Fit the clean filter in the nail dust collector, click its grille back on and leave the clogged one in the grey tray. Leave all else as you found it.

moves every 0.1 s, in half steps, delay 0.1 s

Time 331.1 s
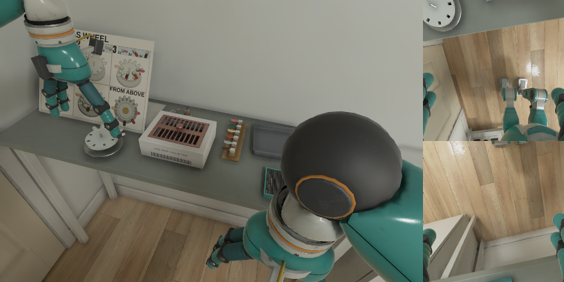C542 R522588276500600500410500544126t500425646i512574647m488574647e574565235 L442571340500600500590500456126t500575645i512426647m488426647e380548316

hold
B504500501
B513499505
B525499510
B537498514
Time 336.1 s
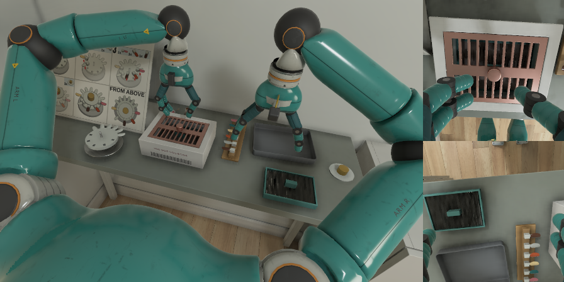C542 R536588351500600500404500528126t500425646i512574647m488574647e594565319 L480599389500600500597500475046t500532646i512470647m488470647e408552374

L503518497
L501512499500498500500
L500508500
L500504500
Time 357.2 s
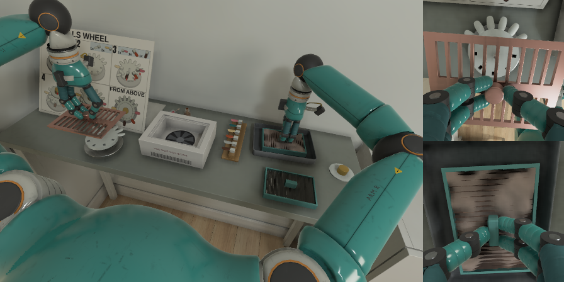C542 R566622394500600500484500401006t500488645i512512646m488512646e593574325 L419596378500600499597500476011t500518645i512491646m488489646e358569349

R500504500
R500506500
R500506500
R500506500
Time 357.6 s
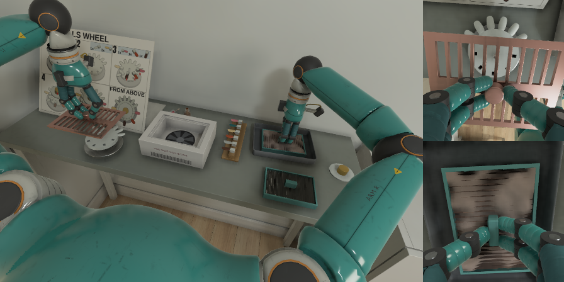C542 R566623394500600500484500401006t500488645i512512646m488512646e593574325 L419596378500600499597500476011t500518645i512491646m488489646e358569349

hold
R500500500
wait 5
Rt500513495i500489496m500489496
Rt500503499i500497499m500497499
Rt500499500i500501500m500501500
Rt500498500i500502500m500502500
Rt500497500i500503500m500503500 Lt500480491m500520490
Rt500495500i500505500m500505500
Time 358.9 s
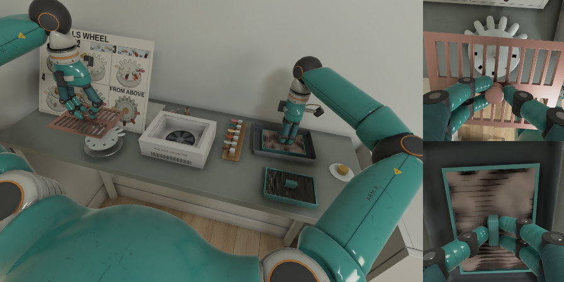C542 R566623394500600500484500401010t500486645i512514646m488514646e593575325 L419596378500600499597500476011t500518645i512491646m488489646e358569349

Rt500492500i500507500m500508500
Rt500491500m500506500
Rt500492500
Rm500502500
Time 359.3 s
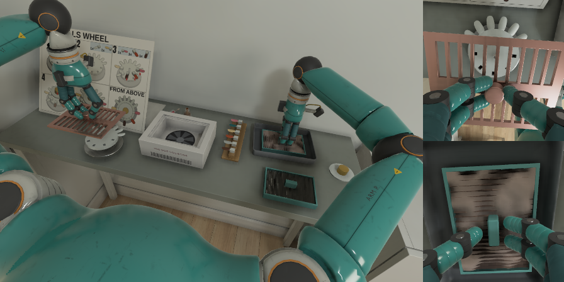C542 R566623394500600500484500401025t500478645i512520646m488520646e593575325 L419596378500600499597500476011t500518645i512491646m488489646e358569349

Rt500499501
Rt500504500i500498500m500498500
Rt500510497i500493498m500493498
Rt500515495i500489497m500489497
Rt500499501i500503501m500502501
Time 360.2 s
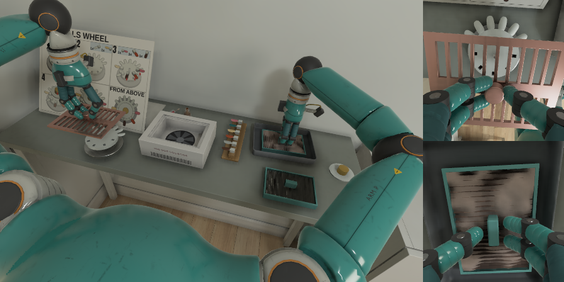C542 R566623394500600500484500401023t500479645i512520647m488520646e593575325 L419596378500600499597500476011t500518645i512491646m488489646e358569349

R500470500
R500462500
R500458494
R498456483500502500500
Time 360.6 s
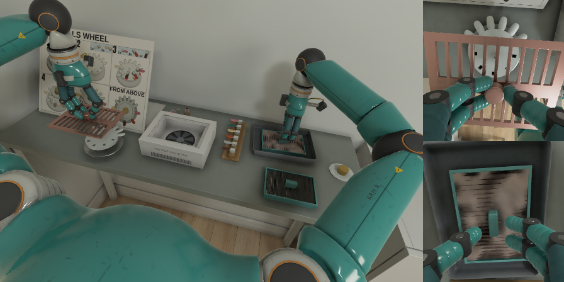C542 R566617394500600500483500401025t500478646i512521647m488521646e592572325 L419596378500600499597500476011t500518645i512491646m488489646e358569349

R497458470
R497466455
R494476443500502500500e523482460
R493486436
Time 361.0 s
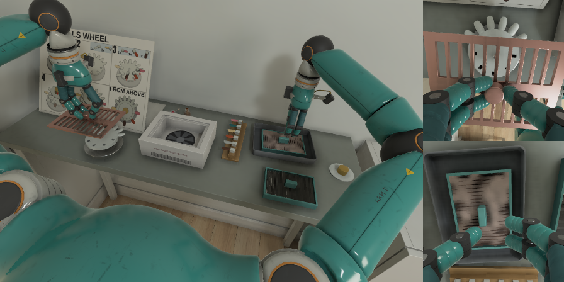C542 R566608388500600500482500402025t500478646i512521647m488521646e594569321 L419596378500600499597500476011t500518645i512491646m488489646e358569349

R492492432
R492498429497502500500
R491500427
R492502429500502500500
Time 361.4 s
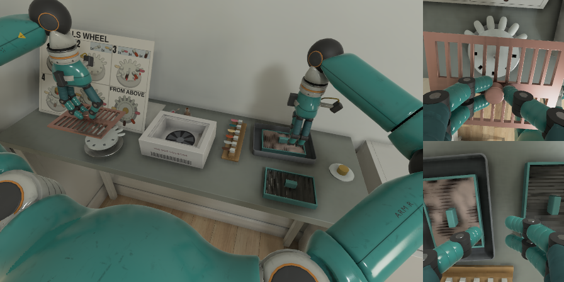C542 R564606373501600500481501402025t500478646i512521647m488521646e600568311 L419596378500600499597500476011t500518645i512491646m488489646e358569349

R494504430500502500500
R495508435499502501500
R493512439e515498454
R493518447499502501500
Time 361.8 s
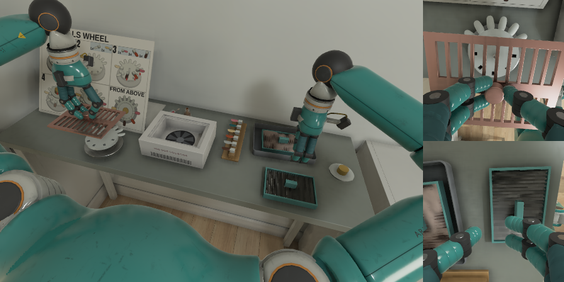C542 R563607358501600501479501402025t500478646i512521647m488521646e605569300 L419596378500600499597500476011t500518645i512491646m488489646e358569349

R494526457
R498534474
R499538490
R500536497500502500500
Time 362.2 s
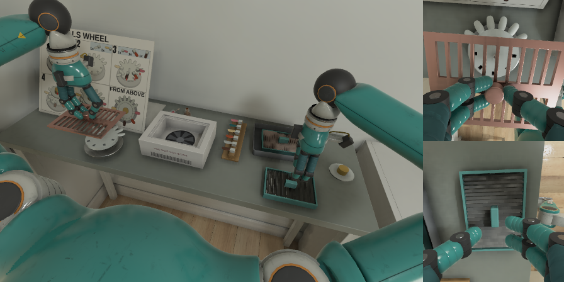C542 R561613349501600500479500402025t500478646i512521647m488521646e608570292 L419596378500600499597500476011t500518645i512491646m488489646e358569349

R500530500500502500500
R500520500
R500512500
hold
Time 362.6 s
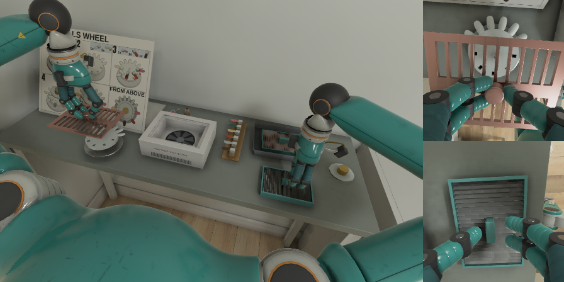C542 R561619348501600500478500403025t500478646i512521647m488521646e609571292 L419596378500600499597500476011t500518645i512491646m488489646e358569349

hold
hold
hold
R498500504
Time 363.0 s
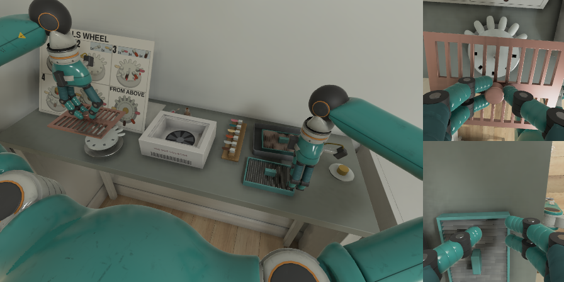C542 R561620348501600500478500403025t500478646i512521647m488521646e609572292 L419596378500600499597500476011t500518645i512491646m488489646e358569349

R495500507
R491498511
R487498515
R481498520500502500500
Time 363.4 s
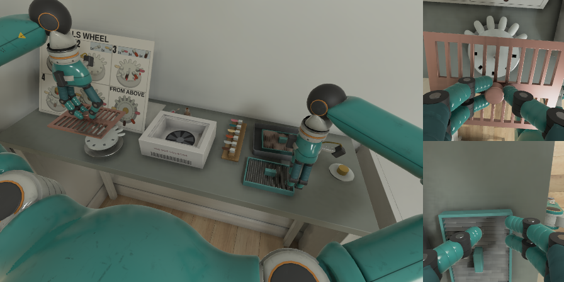C542 R560619350501600500478500403025t500478646i512521647m488521646e608571293 L419596378500600499597500476011t500518645i512491646m488489646e358569349

R479496524
R477496526
R475498523
R472500520e487492528
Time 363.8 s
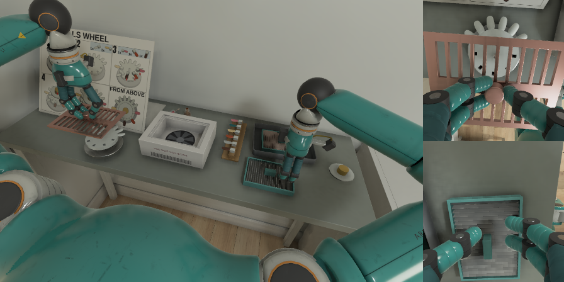C542 R556619355501600500477500403025t500478646i512521647m488521646e606571300 L419596378500600499597500476011t500518645i512491646m488489646e358569349

R472500514501500501500e488490522
R477506510
R484512506
R491514502
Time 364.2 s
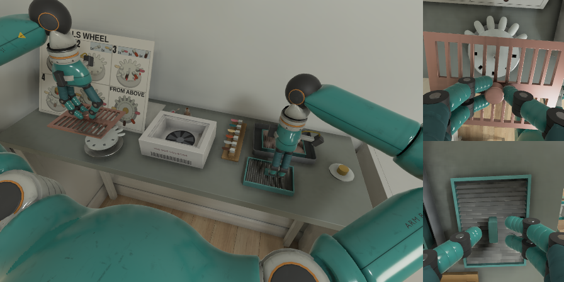C542 R550619358500600500477500403025t500478646i512521647m488521646e603570306 L419596378500600499597500476011t500518645i512491646m488489646e358569349

R497508500
R500504500
hold
hold
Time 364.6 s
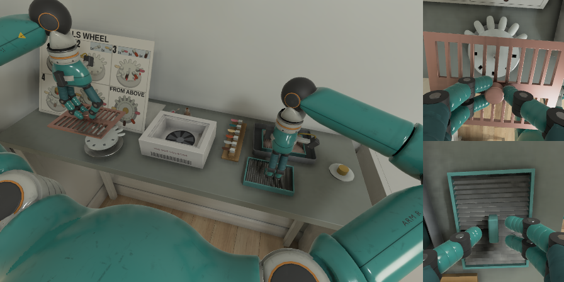C542 R549621358500600500477500403025t500478646i512521647m488521646e603570307 L419596378500600499597500476011t500518645i512491646m488489646e358569349

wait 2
R500502500
R499506499
R497508500
R499510501
R499510501
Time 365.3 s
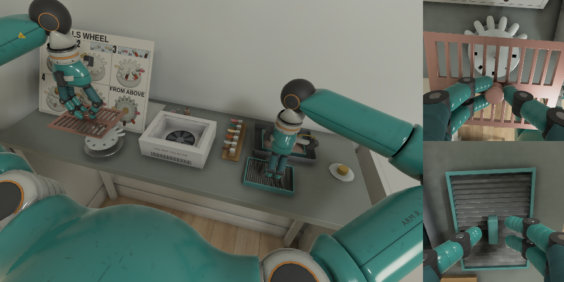C542 R549622358500600500477500403025t500478646i512521647m488521646e603571307 L419596378500600499597500476011t500518645i512491646m488489646e358569349

R500508500
R499506501
hold
hold
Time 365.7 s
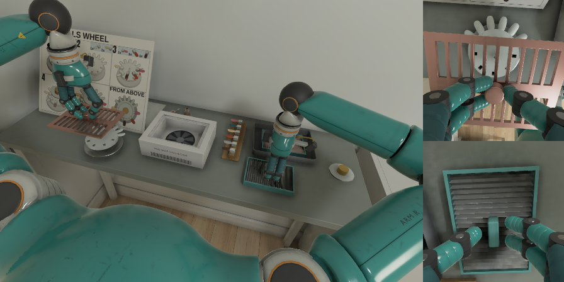C542 R549624359500600500477500403025t500478646i512521647m488521646e603571307 L419596378500600499597500476011t500518645i512491646m488489646e358569349

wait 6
Rt500505500i500495500m500495500
hold
Rt500505500i500495500m500495500
Rt500505500i500495500m500495500
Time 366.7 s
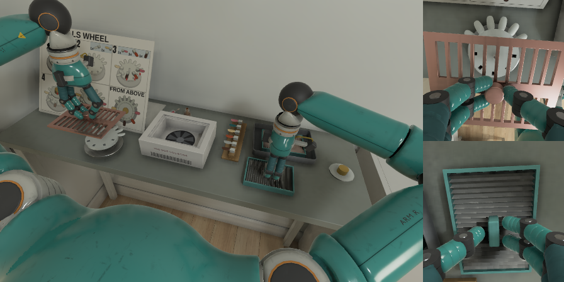C542 R549624359500600500477500403017t500482646i512517647m488517647e603571307 L419596378500600499597500476011t500518645i512491646m488489646e358569349

Rt500505500i500495500m500495500
Rt500505500i500495500m500495500
Rt500503500i500494500m500495500
Rt500505497i500496498m500496498
Rt500514493i500490495m500490495
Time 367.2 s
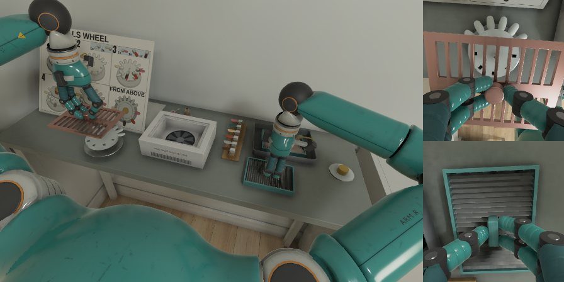C542 R549624359500600500477500403009t500486646i512512647m488512647e603571307 L419596378500600499597500476011t500518645i512491646m488489646e358569349

R500502500t500521489i500485493m500485493
Rt500522489i500484493m500484493
Ri500484493
Rm500484493
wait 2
R500496500
R501492499
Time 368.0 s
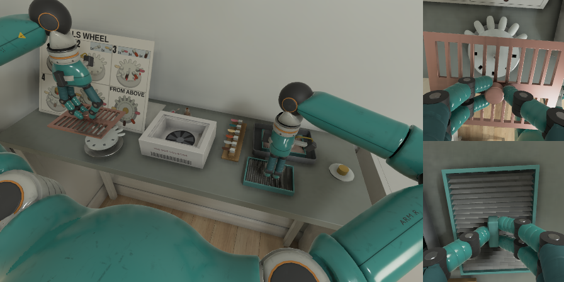C542 R549624359500600500477500403006t500488645i512512646m488511646e603571307 L419596378500600499597500476011t500518645i512491646m488489646e358569349

R501484499
R500476500
R500468500
R500462500
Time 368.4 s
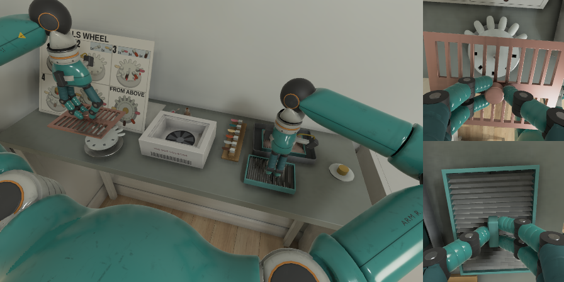C542 R549621359500600500477500403006t500488645i512512646m488511646e603570307 L419596378500600499597500476011t500518645i512491646m488489646e358569349

R500456500
R497452500
R496446501
R488446505
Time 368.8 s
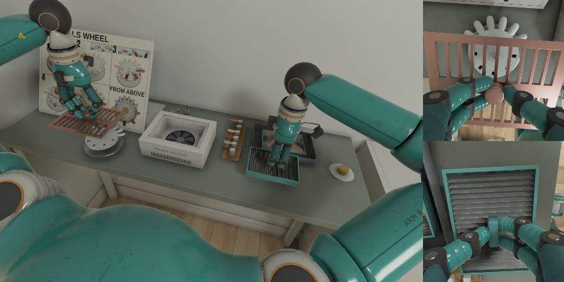C542 R549612359500600501477500403006t500488645i512512646m488511646e602568307 L419596378500600499597500476011t500518645i512491646m488489646e358569349

R470458514e475476528
R451474523e465478542
R438486530e459482550
R433492531e455484552
